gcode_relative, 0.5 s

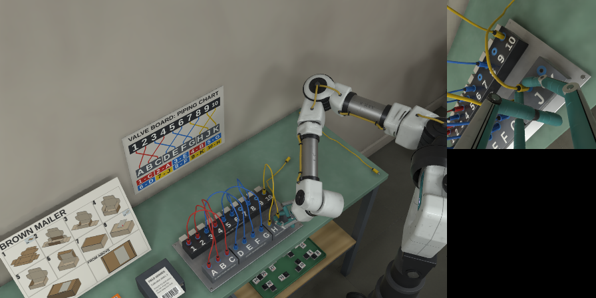R 448 -98 75, 55 -26 -79, -70 38 -61, 38, tips 0 54 154, 10 2 200, -12 2 200. Base. Camera 272 938 1565, 23 -63 -74, -95 -32 -2

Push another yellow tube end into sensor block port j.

G91 G1 X0.0 Y0.0 Z0.0 A0.0 B0.0 C0.0 S40.9
M100 (index) -12.1 2.4 -3.1
M100 (middle) 13.8 1.4 -3.7
